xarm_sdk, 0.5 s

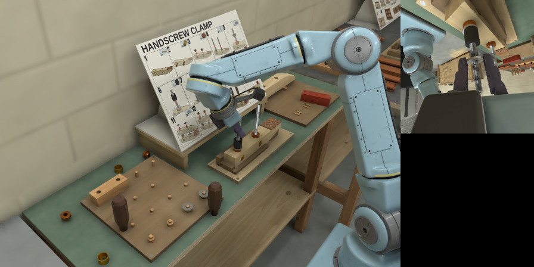R 450 52 123, -25 -45 -86, 87 -50 1, 25. Base. Camera 15 723 665, 54 -62 -57, -76 -65 0
arm.set_servo_cartesian([450.3, 52.5, 123.2, 179.6, 31.0, 59.7])
arm.set_gripper_position(292)
base.move(0.0, 0.0, 0.0)

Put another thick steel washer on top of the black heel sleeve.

arm.set_servo_cartesian([450.6, 52.4, 95.6, 179.6, 30.8, 59.6])
arm.set_gripper_position(4)
base.move(0.0, 0.2, 0.0)
